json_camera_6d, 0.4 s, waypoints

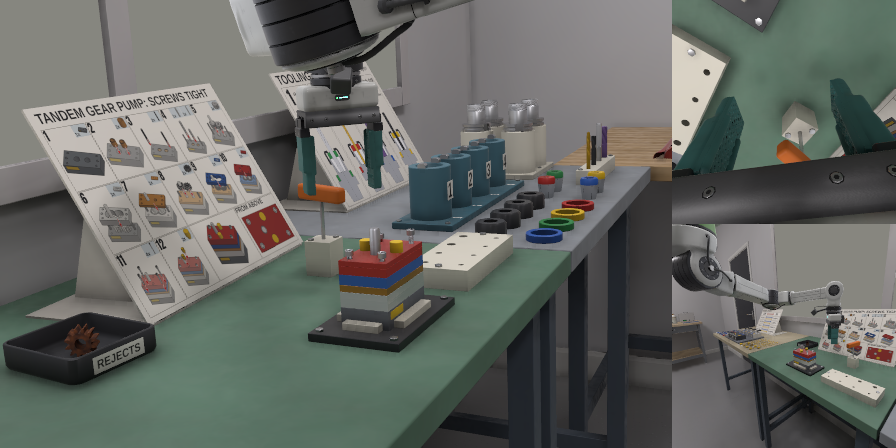R 8 -54 1101, 6 98 21, -96 11 -24, 75. Base. Camera 1169, -6 -98 -21
{"arm": {"position": [0.008, -0.054, 1.101], "rotation": [0.259, 0.185, -0.948, -0.964, 0.114, -0.241], "gripper": 0.075}, "base": [0.000, 0.000, 0.000]}

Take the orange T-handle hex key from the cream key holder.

{"arm": {"position": [-0.018, -0.073, 1.180], "rotation": [0.670, 0.119, -0.733, -0.740, 0.185, -0.646], "gripper": 0.075}, "base": [0.000, 0.000, 0.000]}
